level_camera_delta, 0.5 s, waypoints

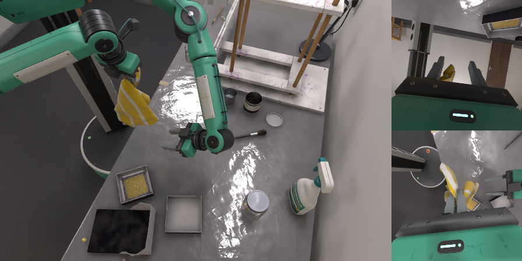R -204 563 523, 8 97 23, 91 2 -42, 3. L -103 772 428, -81 50 30, -34 0 -94, 55. Camera 948, -1 86 52, 100 1 0

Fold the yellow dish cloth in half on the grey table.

R500493498500500500502 L501500499501500500500
